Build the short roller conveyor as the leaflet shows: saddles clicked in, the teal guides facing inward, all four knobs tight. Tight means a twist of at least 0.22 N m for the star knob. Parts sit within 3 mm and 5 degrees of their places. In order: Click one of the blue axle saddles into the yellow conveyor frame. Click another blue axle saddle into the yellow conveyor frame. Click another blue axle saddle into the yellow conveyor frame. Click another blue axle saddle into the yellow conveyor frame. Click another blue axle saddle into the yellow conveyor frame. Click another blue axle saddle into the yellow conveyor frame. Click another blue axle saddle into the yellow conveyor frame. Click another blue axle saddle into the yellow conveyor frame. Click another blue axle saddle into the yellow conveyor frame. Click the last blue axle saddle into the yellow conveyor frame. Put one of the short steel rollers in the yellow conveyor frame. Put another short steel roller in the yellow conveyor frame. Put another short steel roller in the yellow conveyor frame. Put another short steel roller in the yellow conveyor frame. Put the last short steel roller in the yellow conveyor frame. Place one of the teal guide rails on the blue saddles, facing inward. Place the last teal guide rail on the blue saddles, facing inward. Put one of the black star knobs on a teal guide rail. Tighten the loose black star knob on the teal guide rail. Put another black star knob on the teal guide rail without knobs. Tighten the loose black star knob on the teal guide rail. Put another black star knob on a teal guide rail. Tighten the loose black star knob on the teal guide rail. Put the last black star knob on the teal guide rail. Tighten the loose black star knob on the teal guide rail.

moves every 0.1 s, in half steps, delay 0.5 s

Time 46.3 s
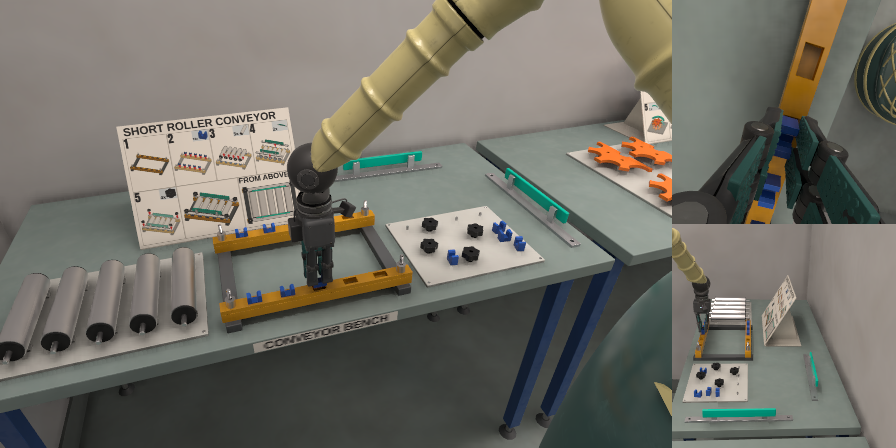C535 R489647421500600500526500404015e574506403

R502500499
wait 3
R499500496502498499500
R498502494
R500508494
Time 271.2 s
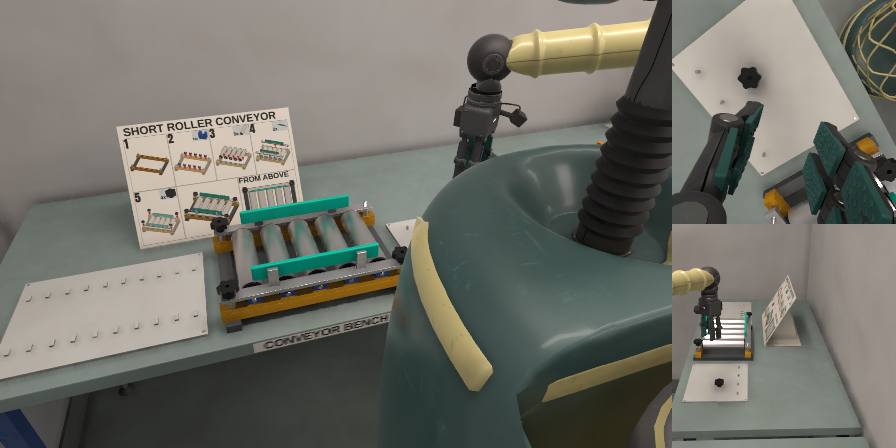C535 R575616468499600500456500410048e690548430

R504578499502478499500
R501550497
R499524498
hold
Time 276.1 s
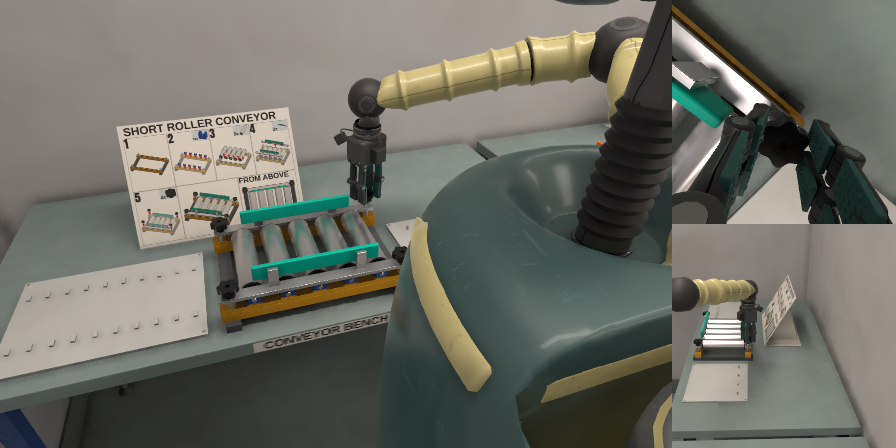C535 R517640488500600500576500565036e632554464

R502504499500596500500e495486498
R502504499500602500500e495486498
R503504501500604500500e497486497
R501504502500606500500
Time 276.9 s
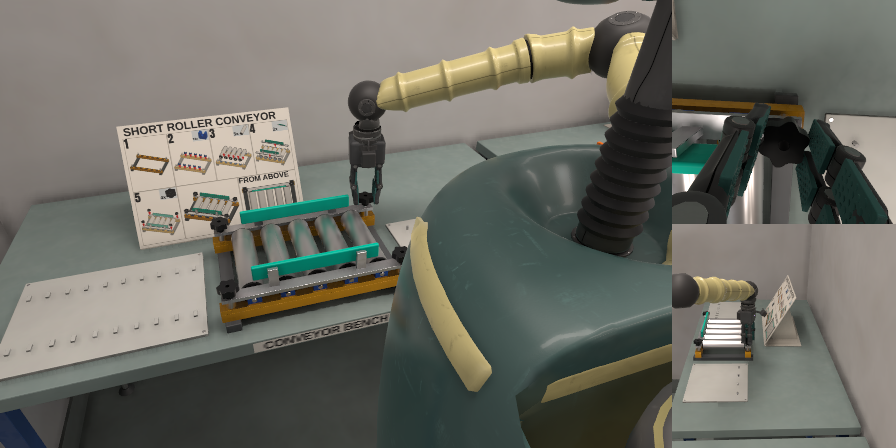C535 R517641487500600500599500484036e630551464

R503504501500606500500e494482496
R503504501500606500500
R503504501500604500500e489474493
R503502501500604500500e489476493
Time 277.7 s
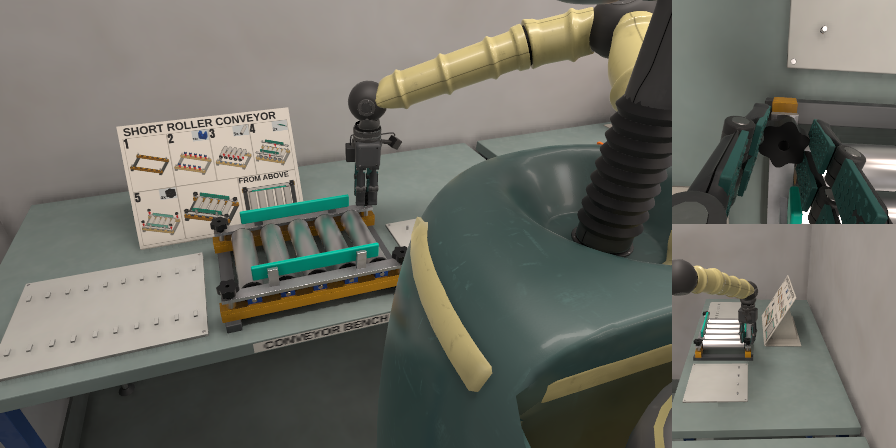C535 R517641487500600500485500401036e626541461

R503500501500604500500e481466488
R503500501500606500500e481468488
R503500501500608500500e478466487
R503502501500610500500
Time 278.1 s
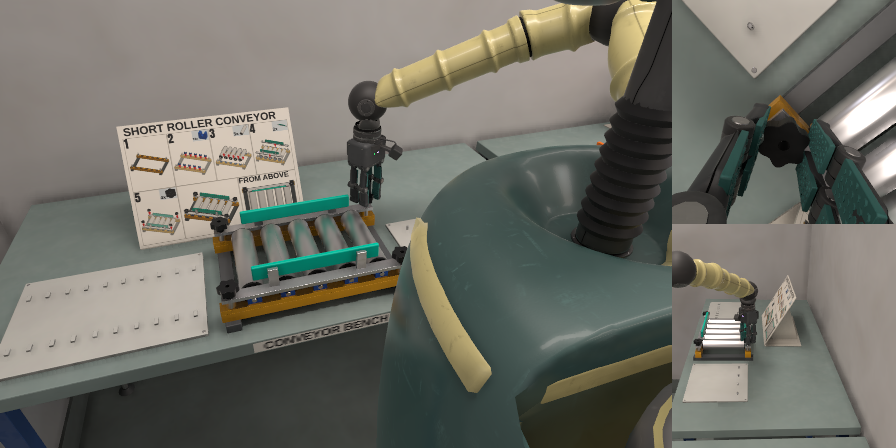C535 R517641487500600500419500441036e623534459

R503500501500610500500e470458481
R502500499500608500500e470462481
R502500499500604500500
R502502499500586500514e470464481
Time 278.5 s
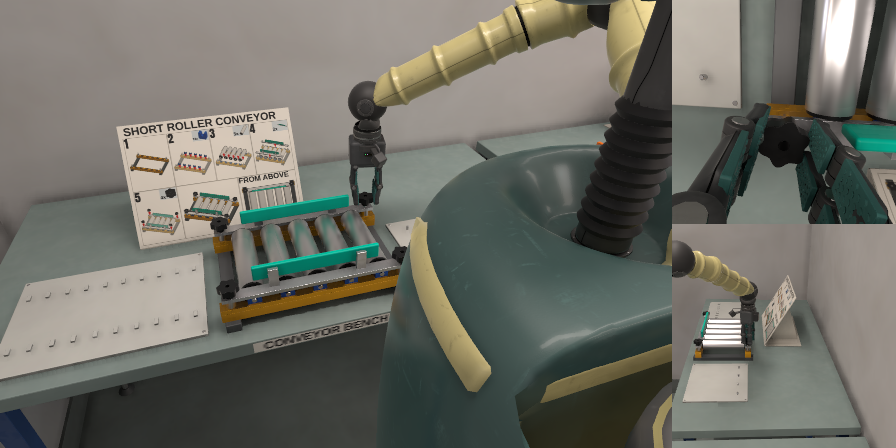C535 R517641487500600500401500516036e619527457

R502502499500548500512
R502500499500516500500
hold
hold
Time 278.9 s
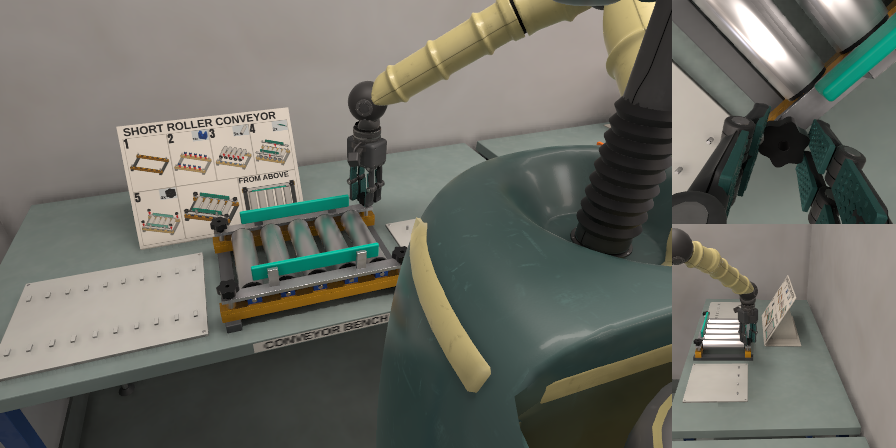C535 R517641487500600500442500582036e612518452

hold
R500500500
hold
hold
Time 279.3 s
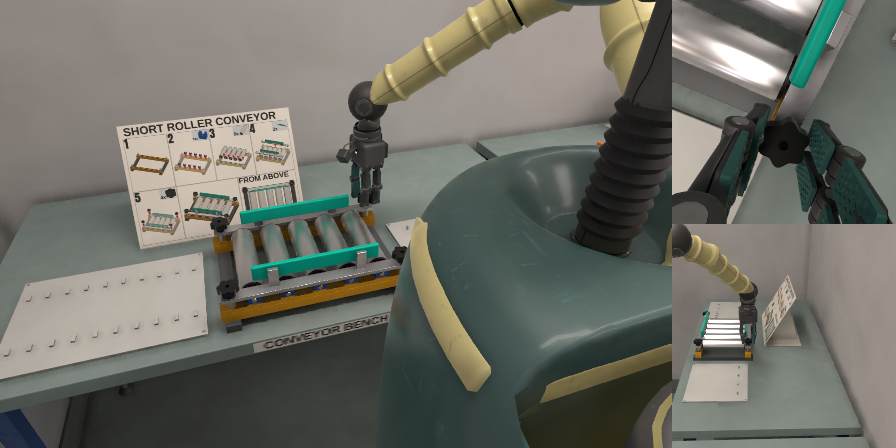C535 R517641487500600500461500592036e609516451

hold
R500500500500462500500e516516509
R500500500500424500500e530534519
R501500502500404500500e535540521
R498500501502394499500e533542520
R498498501502390499500
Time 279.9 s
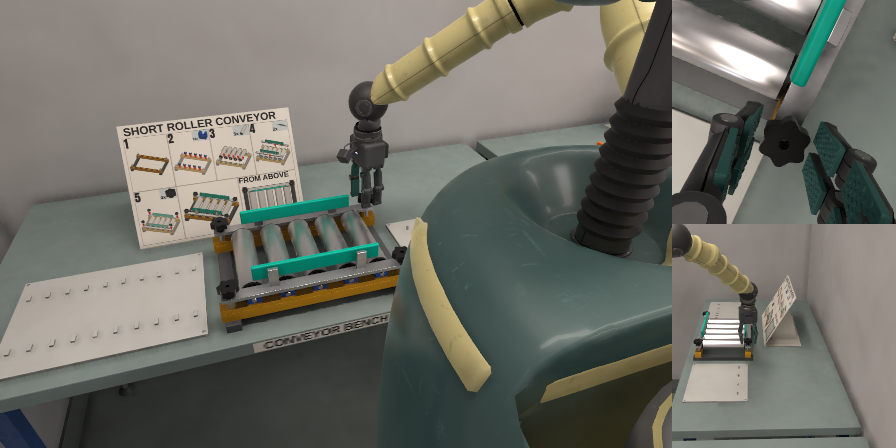C535 R517641488500600500461500592048e610516451

R497500499500392500500e528542518
R498500501500394500500e525542516
R498502501500394500500e523540515
R498498501500394500500
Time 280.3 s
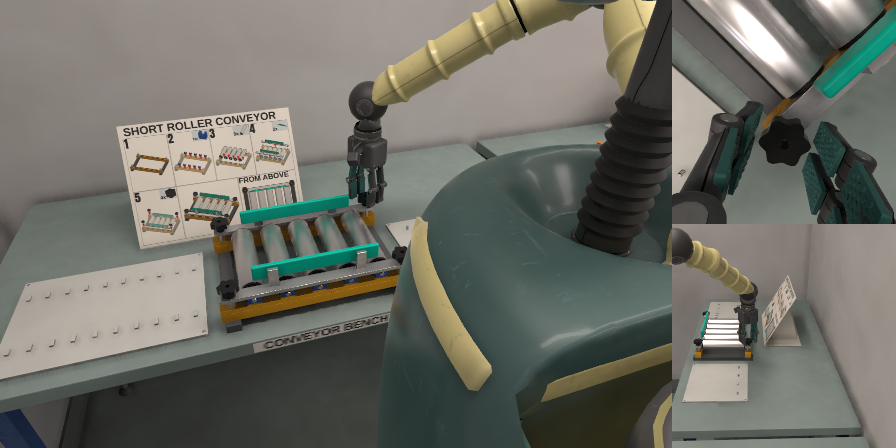C535 R517641488500600500417500556048e616524455

R499498498502396499500e517532511
R499500498502396499500
R500502500499396498500e514532510
R498500501499396498500
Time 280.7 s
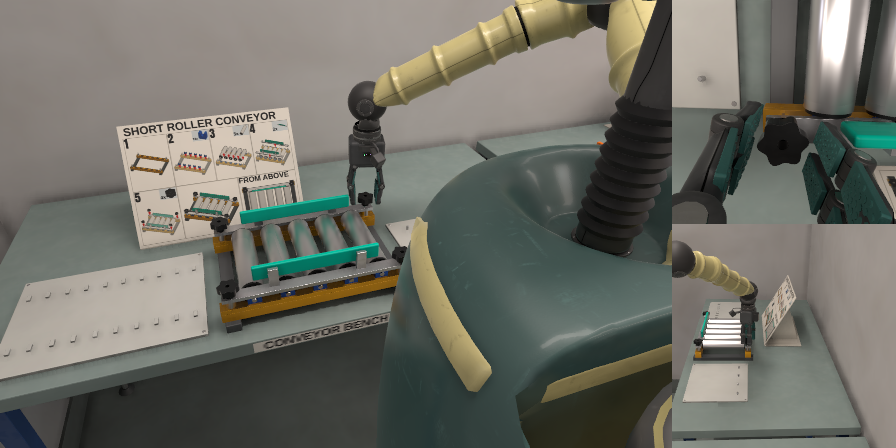C535 R517641488500600500402500479048e622532459

R500500500500396500500e516532509
R499498498500396500500
R502502499500396500500e513530508
R500500500500396500500
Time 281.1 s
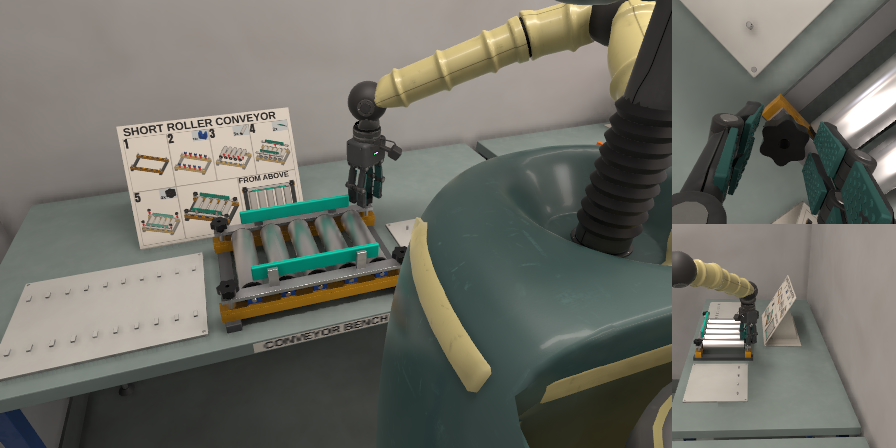C535 R517641488500600501447500415048e625539461

R499500498500396500500e508524505
R497498499502396499500e508524505
R500500500502396499500
R500502500500396500500e510524505
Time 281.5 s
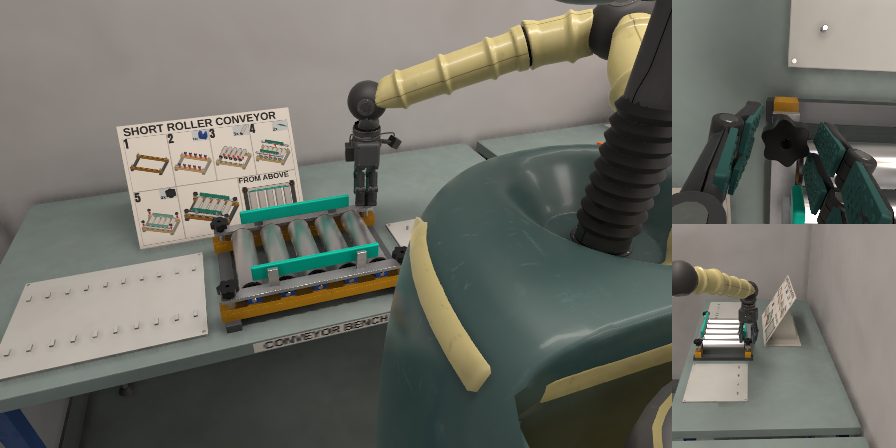C535 R517641488500600500522500402048e628545462

R499500498500394500500
R501500497500396500500e506520504
R500498500500396500500e506520504
R500500500500398500500e508522504
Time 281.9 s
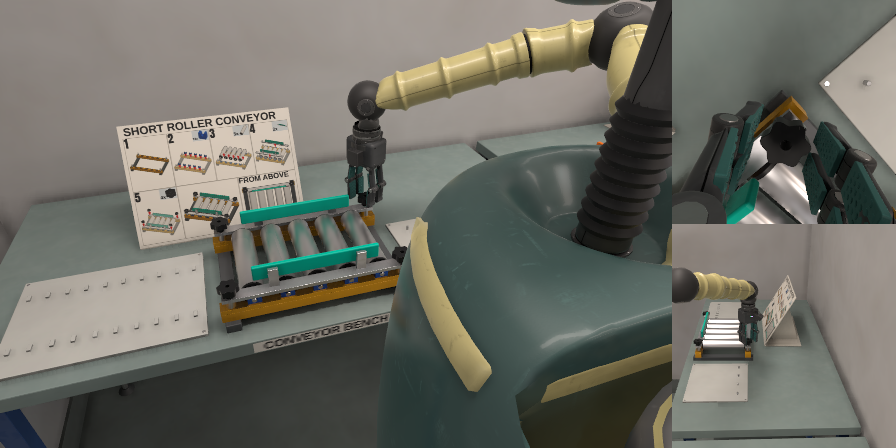C535 R517641488500600501585500447048e630549464

R500500500500402500500
R499502498499416498460e503514503
R499498498502450499460
R500500500500484500460
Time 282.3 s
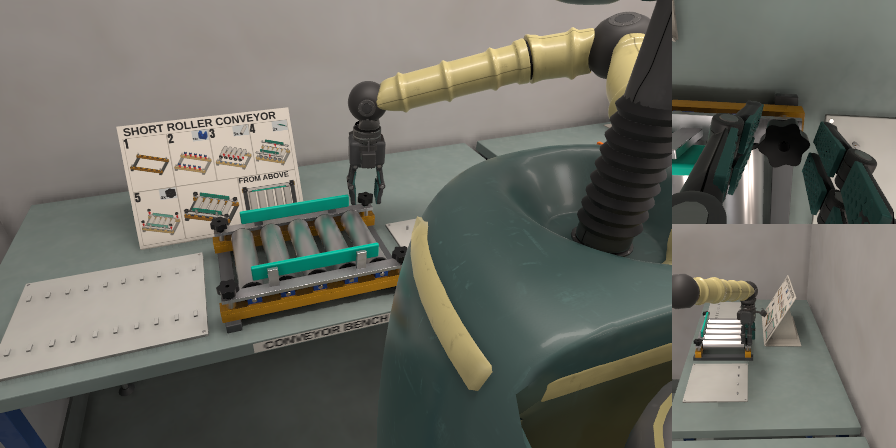C535 R517641488500600500597500523048e631554464

R500500500500498500464
R500500500500510500500
R500500500500542500500
R500500500500576500500e495488498
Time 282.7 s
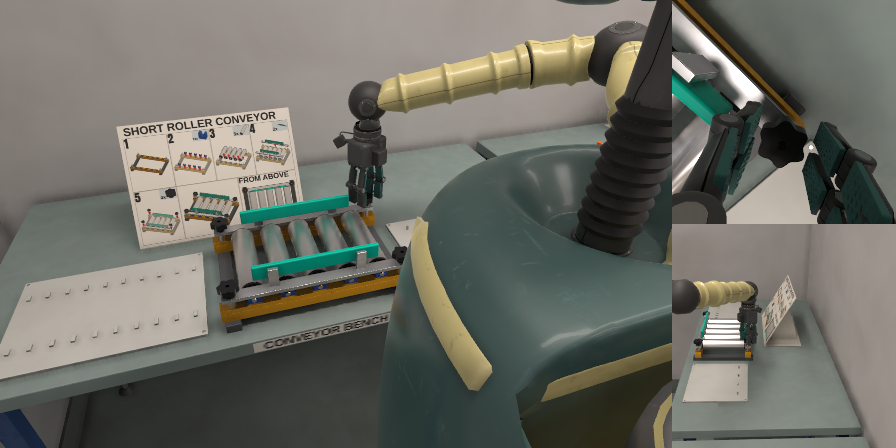C535 R517641488500600500563500578042e632557465

R500500500500596500500e495488498
R500500500500604500500e497486497
R500500500500604500500
R498500501500604500500e492480496
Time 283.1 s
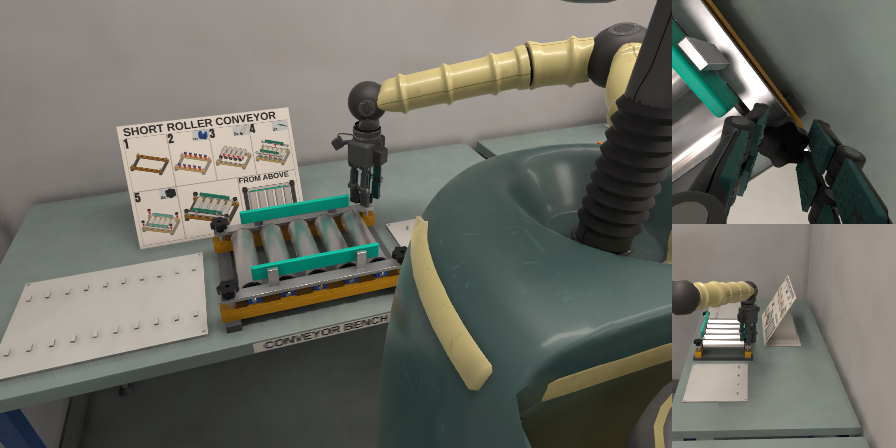C535 R517641488500600500565500576036e632556465

R497500499500604500500e495486498
R498500501501604502500
R498500501501604502500e496480495
R498500501500606500500
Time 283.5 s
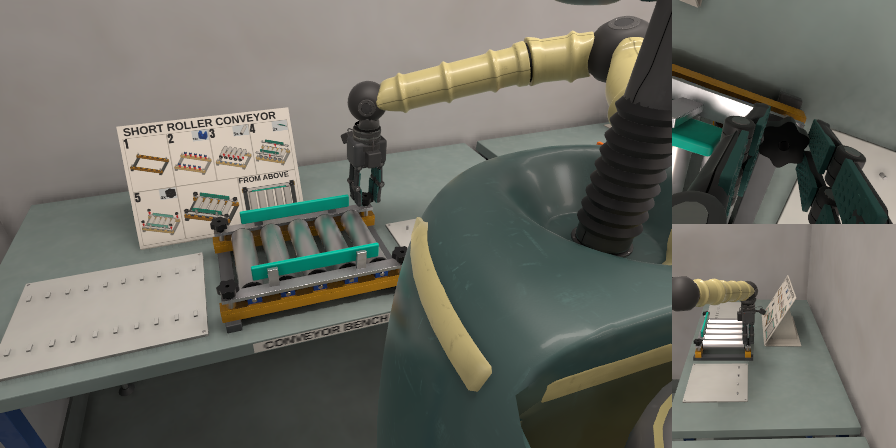C535 R517641488500600500599500514036e631552464

R498500501501606502500e492478495
R498500501501604502500
R498500501500604500500e492478495
R498500501500604500500
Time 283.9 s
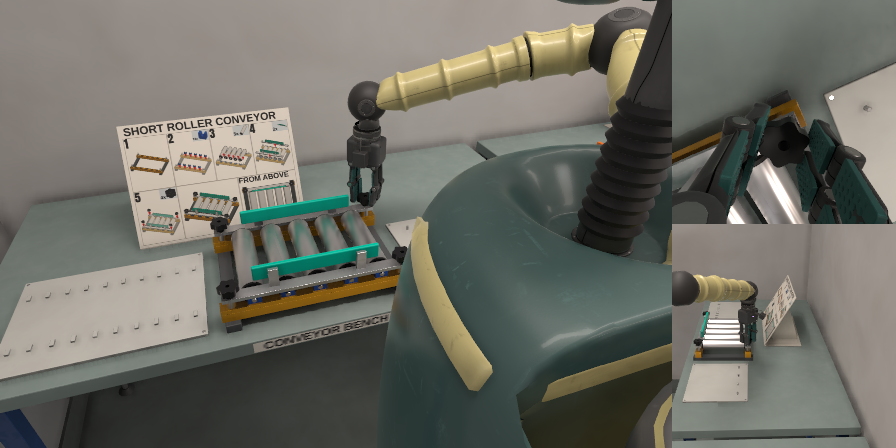C535 R517641487500600500580500440036e629548463

R498500501501604502500e489476493
R498500501500604500500
R498500501500604500500e487472492
R498500501502606499500e486470490
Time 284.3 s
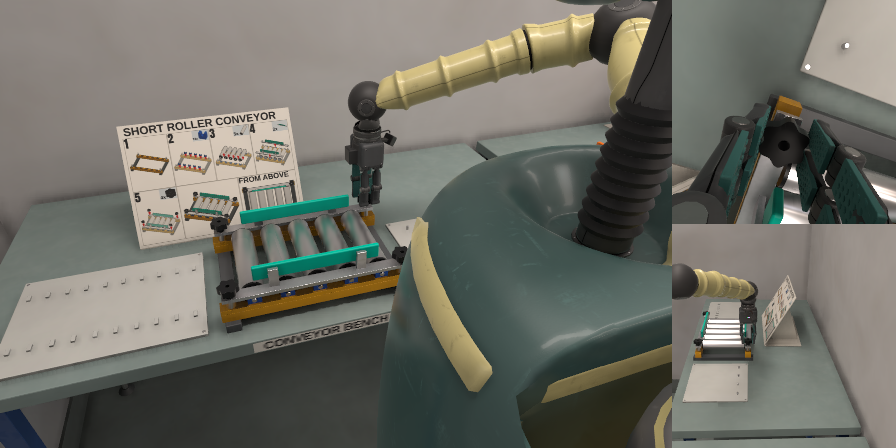C535 R517641487500600500514500401036e627543462

R498500501500606500500
R498500501500604500500e481466488
R498500501502604499500e481468488
R498500501500606500500
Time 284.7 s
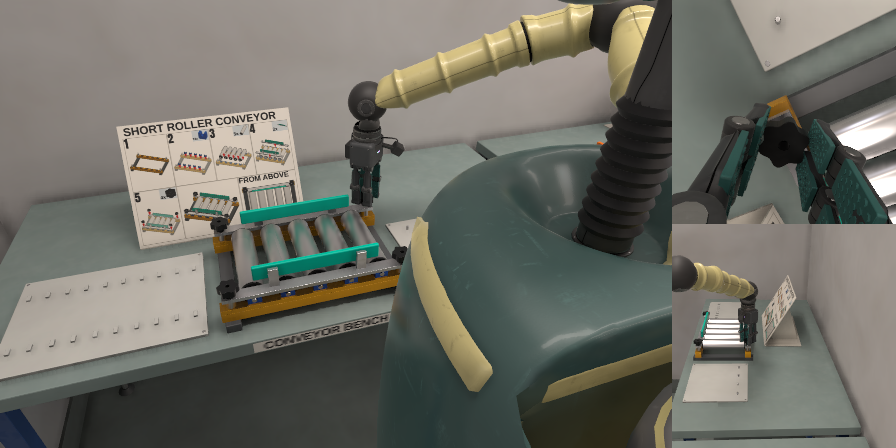C535 R517641487500600500439500420036e624537460

R498500501500608500500e473460484
R498500501502610499500e470460483
R498500501502608499500
R499500503500600500500e467458480
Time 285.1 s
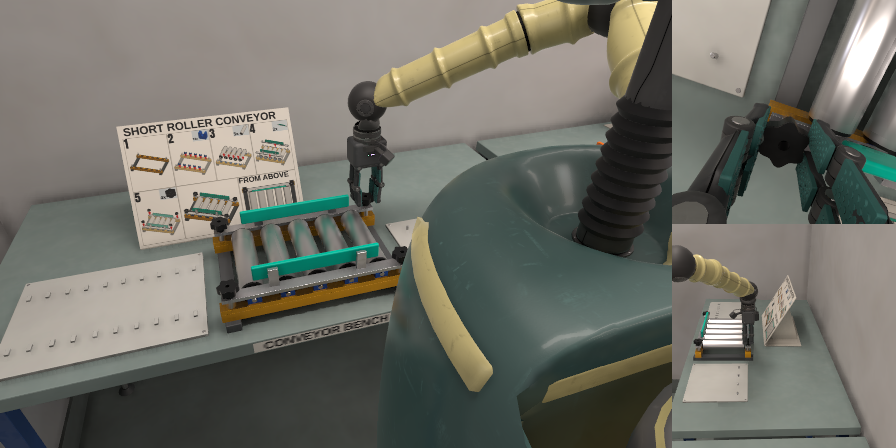C535 R517641487500600500401500487036e620530458

R499500503502582499514e473468484
R501500502502546499512
hold
hold
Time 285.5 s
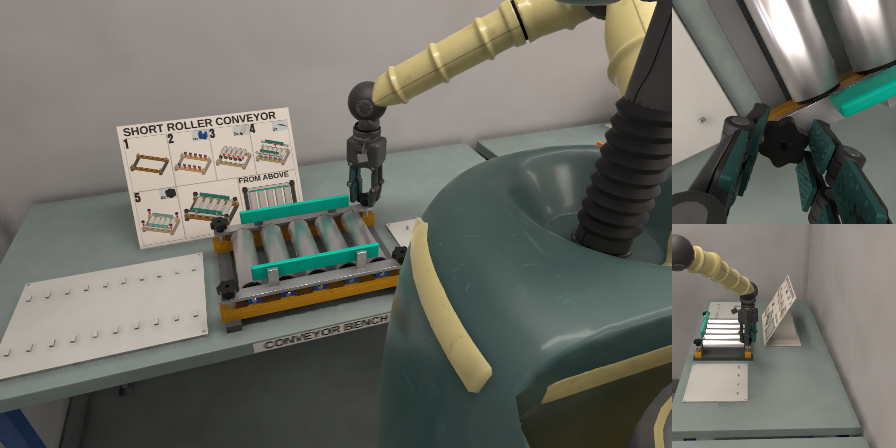C535 R517641487500600500423500564036e614521454

R497498499500500500500
hold
hold
hold
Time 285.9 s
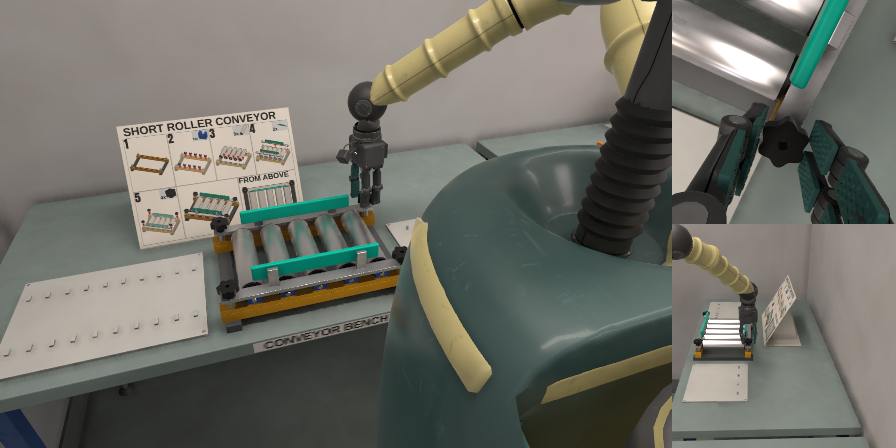C535 R517642488500600500462500592048e610517452

R502500499500462500500
R502500499500422500500e530532517
R502500499500402500500e537542521
R502500499500396500500e535544519
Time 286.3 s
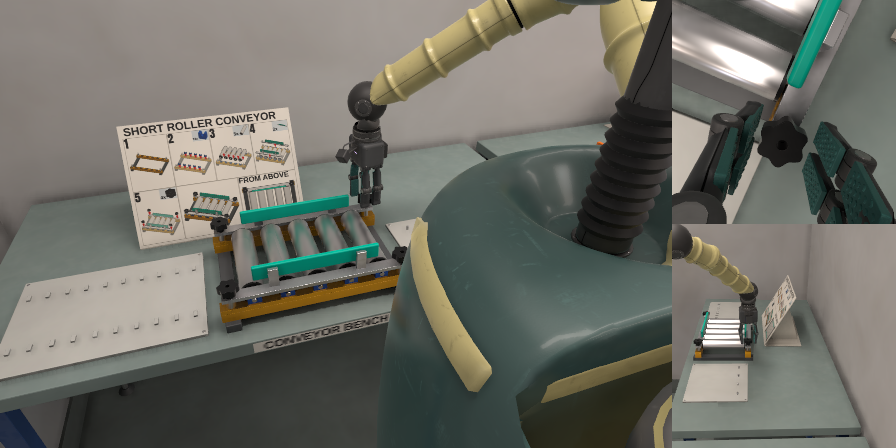C535 R517642488500600500462500592048e610517452

R499500498500394500500
R497500499500394500500e525538516
R498500501502396499500e525540516
R501502502502396499500
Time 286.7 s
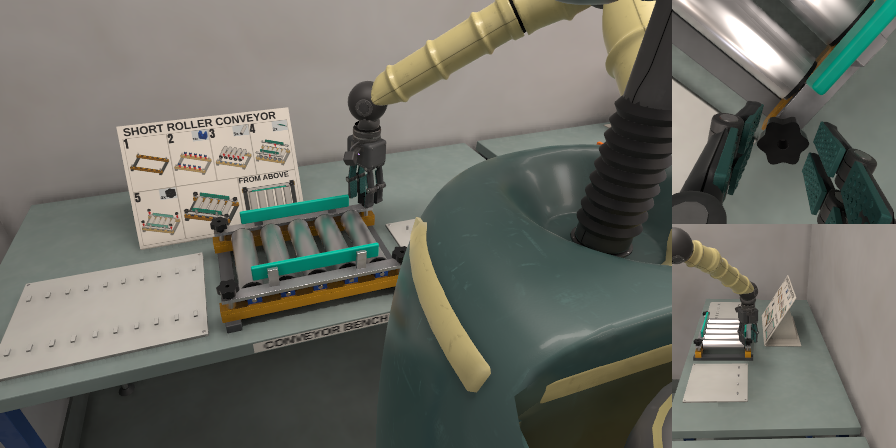C535 R517641488500600500423500564048e615522454

R500502500500396500500e519536512
R499498498499396498500
R499500498499396498500e519534510
R498500501500396500500
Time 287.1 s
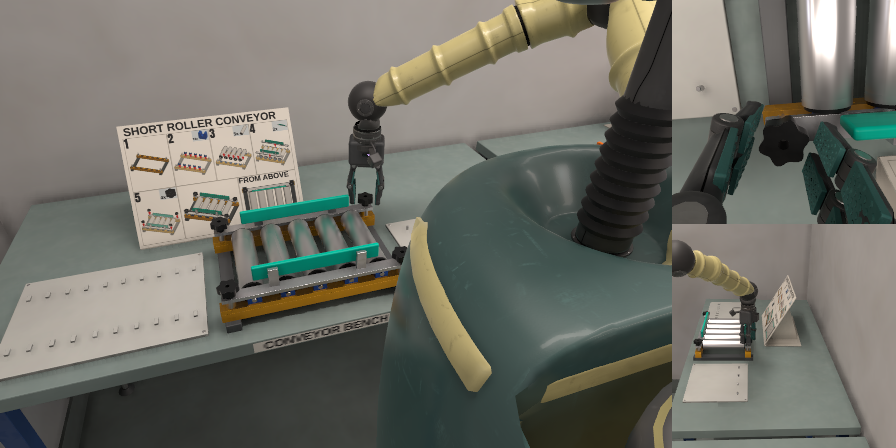C535 R517641488500600501400500490048e621531458

R500502500500396500500e513528508
R500498500500396500500e513528508
R499500498500396500500
R497500499500394500500e511526507
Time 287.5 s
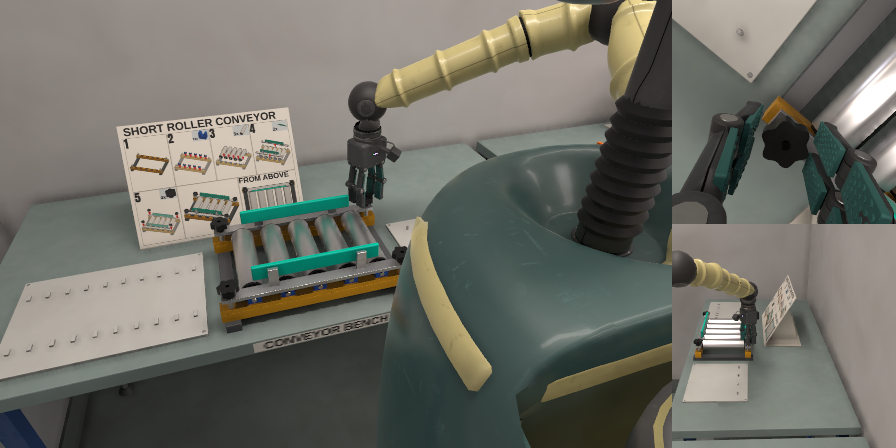C535 R517641488500600500437500423048e625538460

R499500498502394499500
R500502500500396500500e508524505
R500500500500396500500e513528506
R500502500500396500500
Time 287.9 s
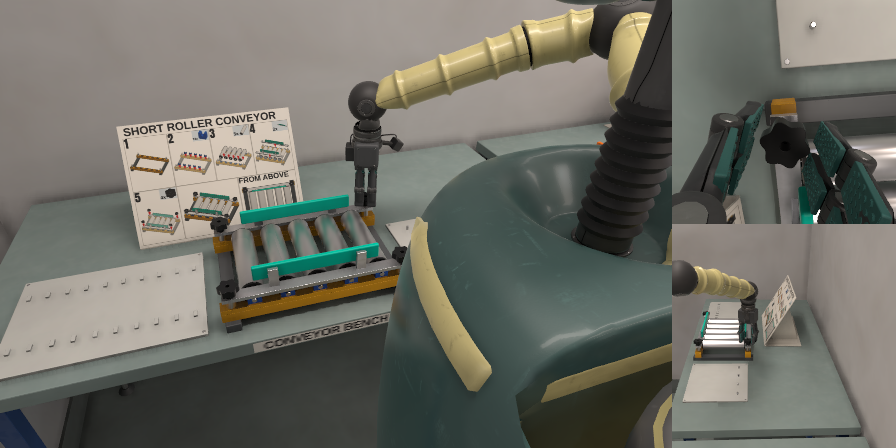C535 R517641488500600500510500400048e628543462

R499500498500396500500e506520504
R499498498502396499500
R499500498502396499500e506522504
R500498500500396500500
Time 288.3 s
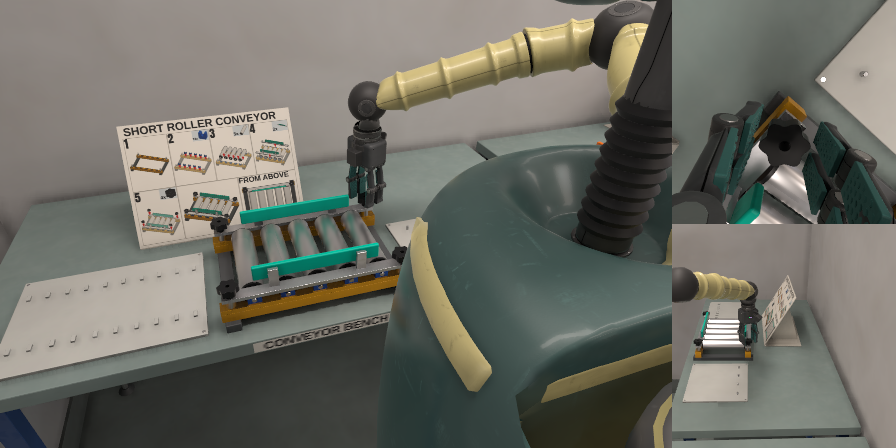C535 R517642488500600500578500437048e630549463

R500500500499396498500e506520504
R500500500500402500500
R500502500500414500460e505516502
R498498501500446500460
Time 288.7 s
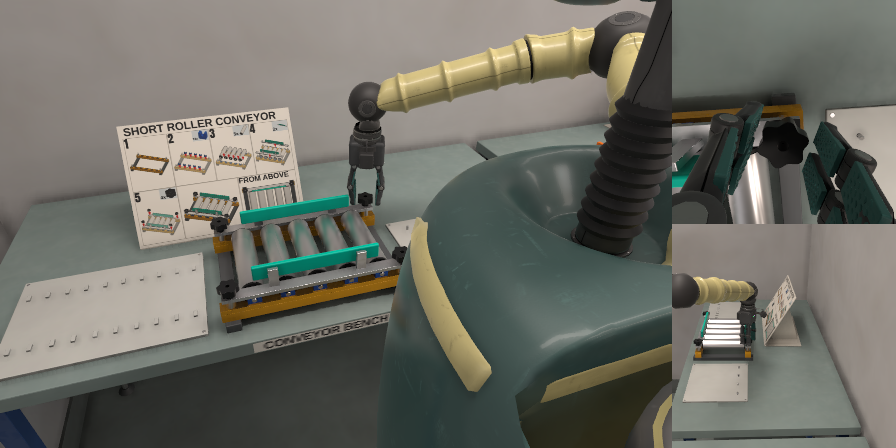C535 R517641487500600501599500511048e631553464

R497498499500480500460
R500500500500498500490
R500500500500508500490
R500500500500540500490e500498500
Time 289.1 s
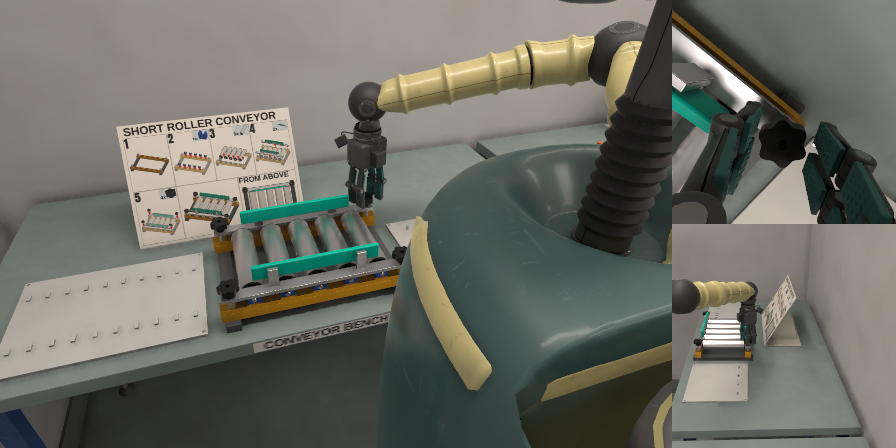C535 R517642488500600501567500574043e632557465

R500500500500574500500
R501500502500594500500e497484497
R503500501500602500500
R502500499500604500500e497486497
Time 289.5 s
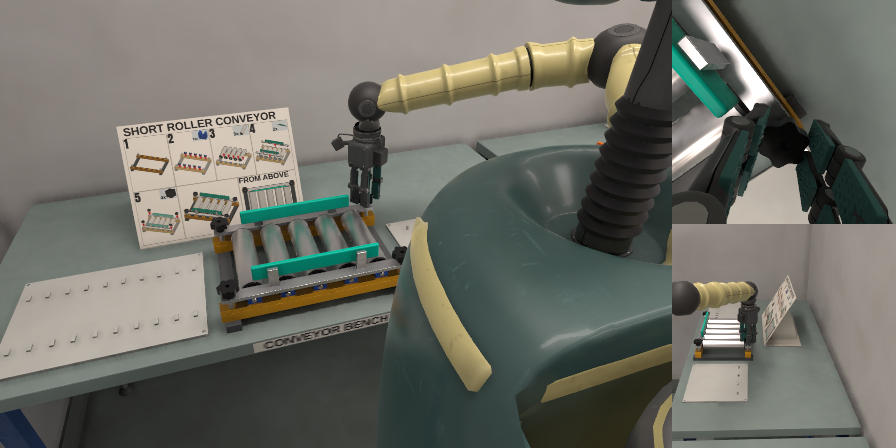C535 R517642488500600500562500579036e632557465

R500500500500604500500
R500500500500604500500e494480496
R500500500500604500500
R500500500500606500500e496480495
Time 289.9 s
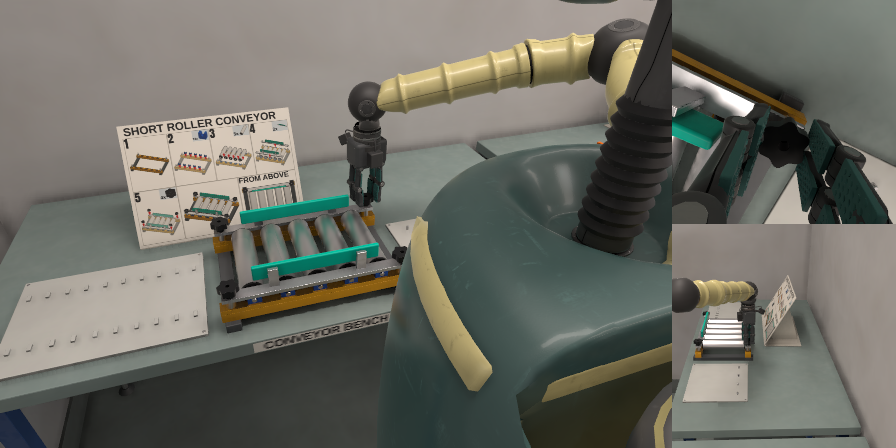C535 R517642488500600501597500526036e631554464

R500500500501606502500
R501500502501604502500e494482496
R501500502501604502500
R501500502501604502500e494478494
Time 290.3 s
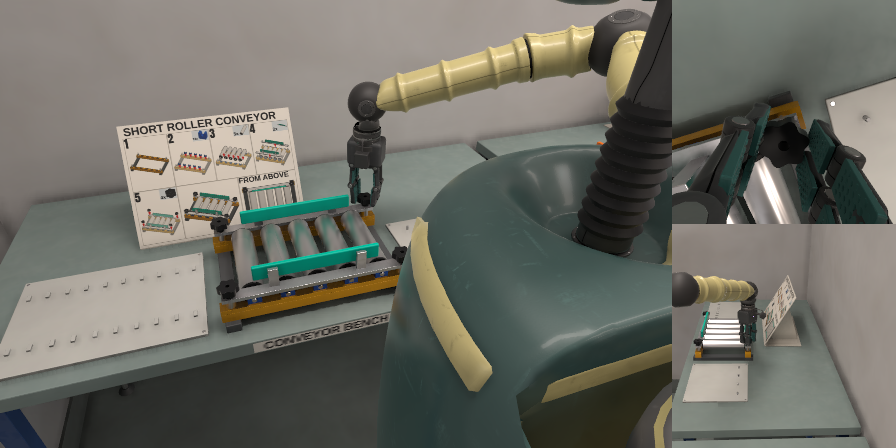C535 R517642487500600500586500450036e630549464

R501500502500604500500
R501500502500604500500e491476493
R501500502501604502500
R501500502500604500500e488472491
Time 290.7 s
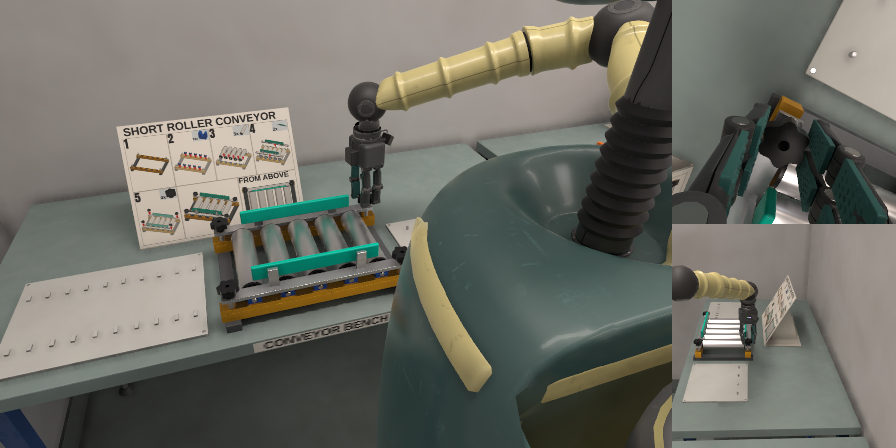C535 R517642487500600500525500403036e628545463

R501500502500606500500e487474492
R501500502502606499500e486470490
R501500502500604500500
R501500502500604500500e481466488
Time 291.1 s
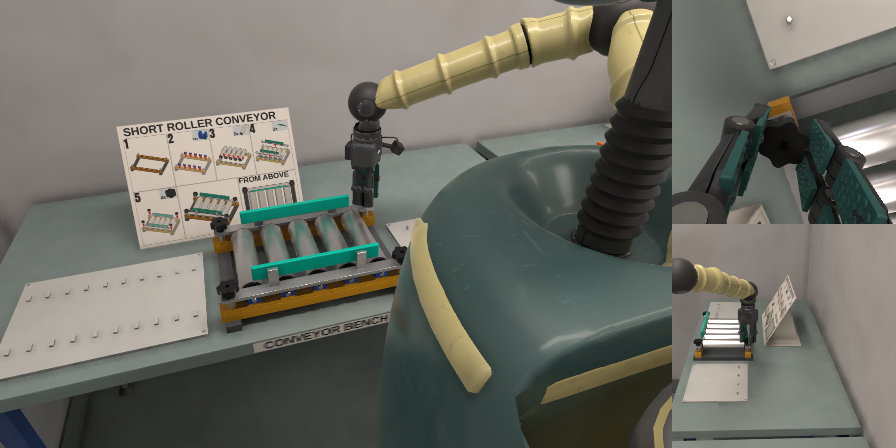C535 R517642487500600500449500414036e626539461

R501500502502604499500e479466489
R501500502500604500500
R501500502500606500500e473460484
R501500502500608500500e472460482
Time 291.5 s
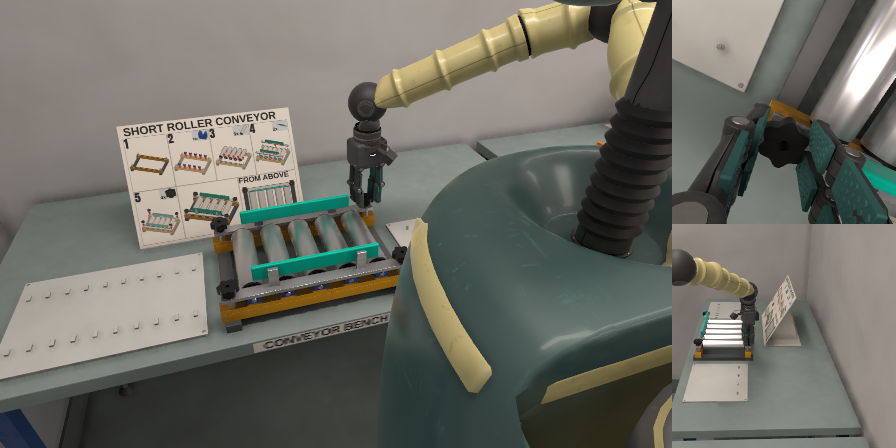C535 R517642487500600500403500475036e622533459

R503500501500602500500e470460481
R503500501502588499515e472464482
R503500501502554499512
R500500500500520500500
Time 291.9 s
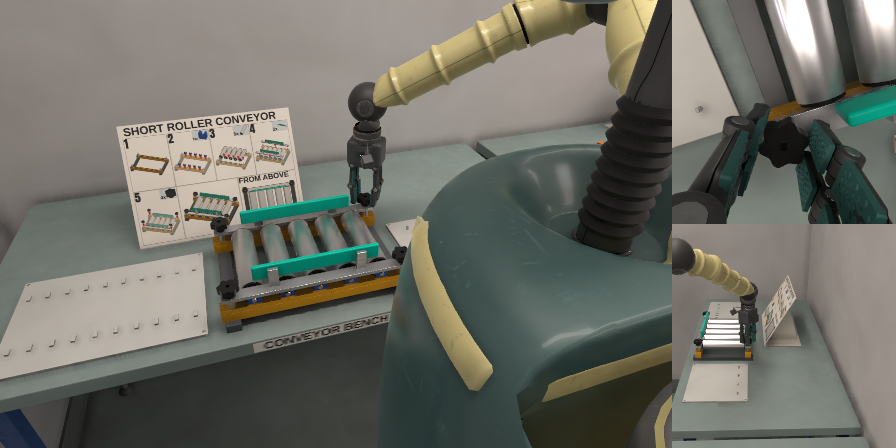C535 R517642487500600500414500552036e617525456

hold
hold
hold
R500498500
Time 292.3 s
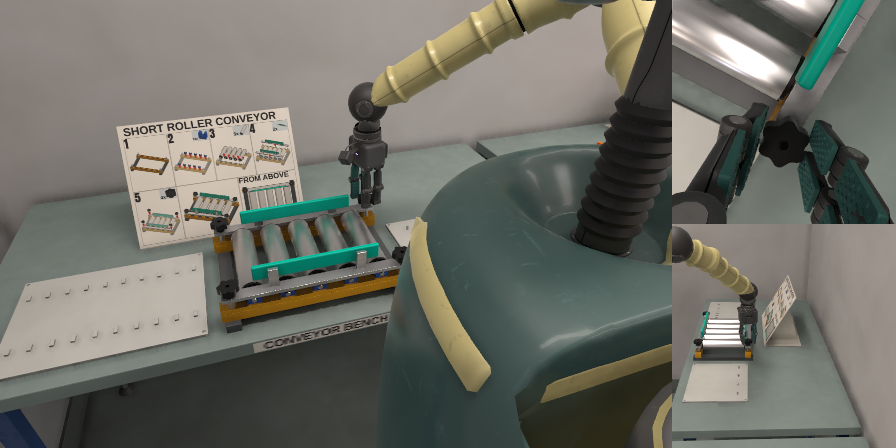C535 R517642488500600501460499592050e612518452

R500498500500494500500
R500500500500462500500
R500502500500426500500e524530515
R500502500500404500500e533542520
R501500502500394500500e532542518
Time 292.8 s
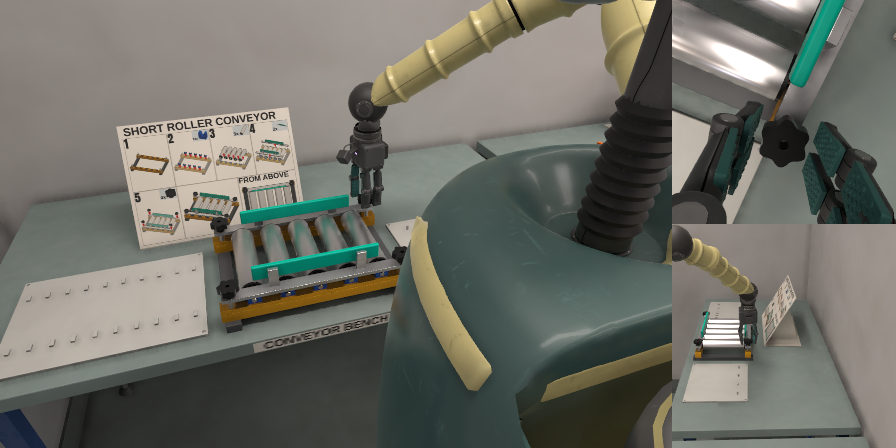C535 R517642488500600500461500592048e612518452

R500500500502394499500e530542517
R497498499502396499500
R497500499500396500500e520536514
R500500500499396498500e522538513
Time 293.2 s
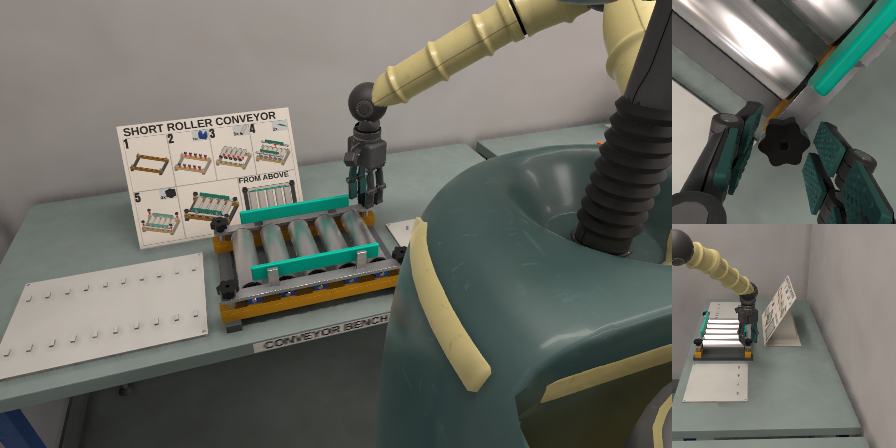C535 R517642488500600500424500564048e616524455

R500502500499396498500
R500500500500396500500e517532511
R497498499500396500500
R497500499500396500500e514532510
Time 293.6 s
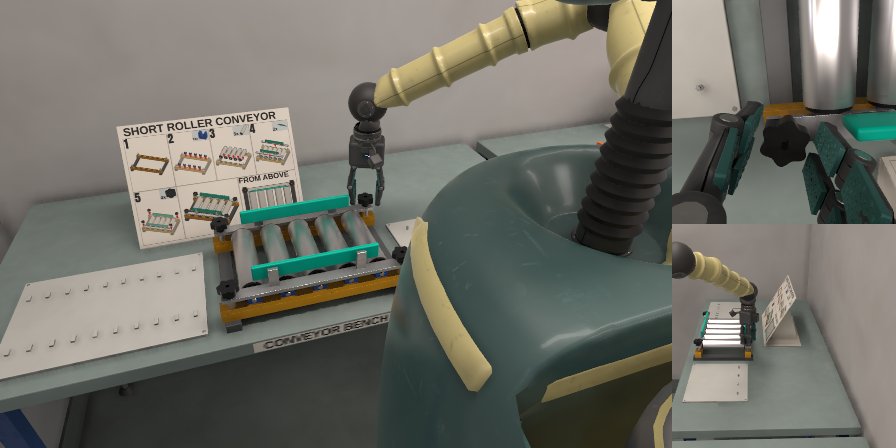C535 R517642488500600501400500490048e622532458

R500500500500396500500
R500500500500396500500e515528507
R499500498500396500500
R499500498502396499500e511528507
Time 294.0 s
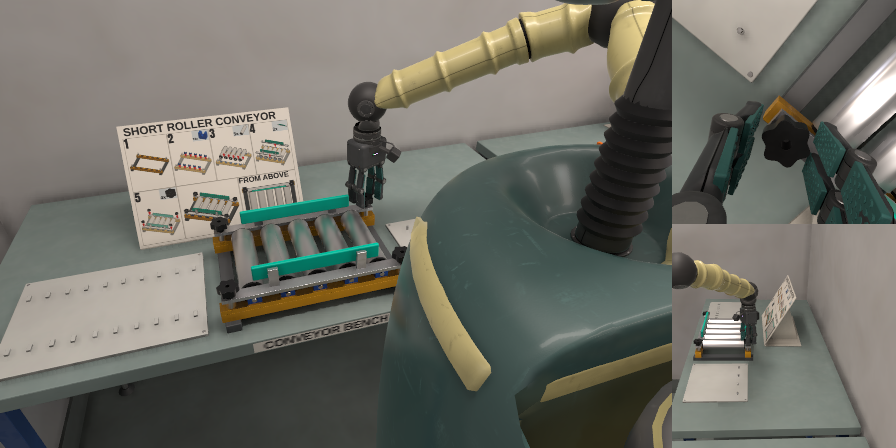C535 R517642488500600500437500422048e625538461

R500500500502396499500
R500500500500396500500e510524505
R499498498500396500500
R499500498499396498500e508524505
